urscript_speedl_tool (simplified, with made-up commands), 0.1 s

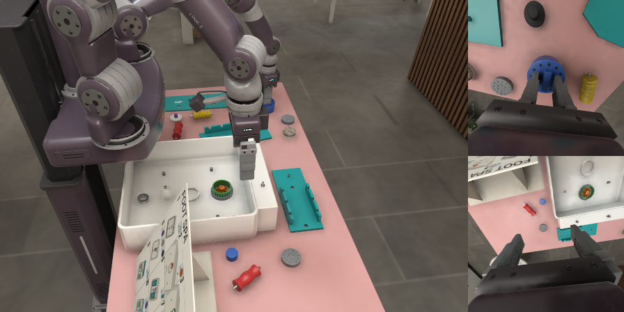R 20 523 597, 1 100 0, -13 0 99, 94. L 125 807 1273, 0 100 0, -27 0 96, 30. Base. Camera 1637, 0 66 75, 100 0 0

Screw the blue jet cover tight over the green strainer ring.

right: speedl(in_tool([0.000, 0.000, 0.000, 0.00, 0.00, 0.00]), a=5)
right: rq_move(0)
left: speedl(in_tool([-0.003, -0.002, 0.019, 0.00, 0.00, 0.00]), a=5)
left: rq_move(174)
set_base([0.000, 0.000, 0.00])
